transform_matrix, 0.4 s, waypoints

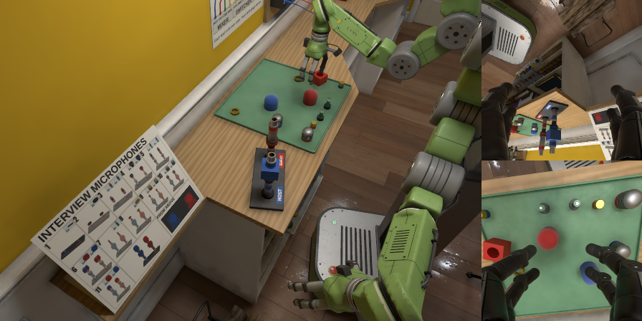R 380 -310 164, 0 1 -100, 40 92 1, 65, tips 19 -41 146, 18 40 147, -18 41 147, -18 -41 147. L 304 503 181, 26 -43 -87, 85 52 0, 126, tips 18 74 147, 18 -74 147, -18 -74 147, -18 74 147. Base. Camera 435 830 946, 12 -64 -76, -98 -20 0
right matrix: -0.918 0.397 0.003 0.380 0.397 0.918 0.012 -0.310 0.002 0.012 -1.000 0.164; gripper: 0.065; thumb: 0.019 -0.041 0.146; index: 0.018 0.040 0.147; middle: -0.018 0.041 0.147; ring: -0.018 -0.041 0.147
left matrix: -0.453 0.851 0.264 0.304 0.737 0.524 -0.426 0.503 -0.502 0.002 -0.865 0.181; gripper: 0.126; thumb: 0.018 0.074 0.147; index: 0.018 -0.074 0.147; middle: -0.018 -0.074 0.147; ring: -0.018 0.074 0.147
base: 0.000 0.000 0.000

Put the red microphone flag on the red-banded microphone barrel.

right matrix: -0.807 0.591 0.000 0.346 0.591 0.807 0.003 -0.458 0.001 0.003 -1.000 0.113; thumb: 0.019 -0.040 0.146; index: 0.018 0.041 0.147; middle: -0.018 0.042 0.147
left matrix: -0.453 0.851 0.264 0.304 0.738 0.524 -0.425 0.502 -0.500 0.002 -0.866 0.181
